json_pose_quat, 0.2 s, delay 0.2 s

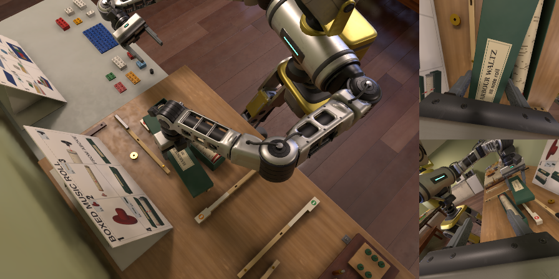R 453 -276 984, -35 91 -20, 92 30 -25, 76. L 502 57 891, 0 0 -100, -99 -13 0, 71. Base. Camera 622 478 1805, -22 -40 -89, -90 43 3
{"right": {"position": [0.453, -0.276, 0.984], "rotation": [0.562, -0.520, -0.576, -0.286], "gripper": 0.076}, "left": {"position": [0.502, 0.057, 0.891], "rotation": [0.000, 0.753, -0.658, -0.001], "gripper": 0.071}, "base": [0.000, 0.000, 0.000]}

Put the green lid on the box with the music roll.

{"right": {"position": [0.453, -0.276, 0.985], "rotation": [0.563, -0.520, -0.576, -0.286]}, "left": {"position": [0.503, 0.011, 0.892], "rotation": [-0.001, 0.812, -0.583, 0.001], "gripper": 0.061}}
